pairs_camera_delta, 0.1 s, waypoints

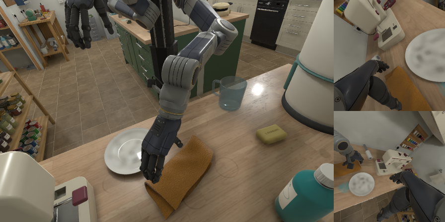R -194 -214 468, 10 75 65, -33 64 -69, 96, tips 15 -12 123, 21 106 124, 4 106 125, -13 107 122, -28 104 102. L -6 130 449, 27 76 60, 73 -57 39, 96, tips 15 12 123, 22 -105 124, 4 -106 125, -12 -107 122, -28 -104 103. Camera 487, -10 -75 -65

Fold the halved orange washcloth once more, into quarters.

R: position x=+0 y=+0 z=+0 rotation rx=-0.1 ry=+0.0 rz=+0.0 | L: position x=+38 y=-5 z=+17 rotation rx=+0.2 ry=-11.6 rz=+2.0 thumb thumb_x=+0 thumb_y=+1 thumb_z=+0 index index_x=-1 index_y=-1 index_z=+1 middle middle_x=+0 middle_y=+1 middle_z=+0 ring ring_x=+0 ring_y=+0 ring_z=+0 little little_x=+0 little_y=-1 little_z=+0
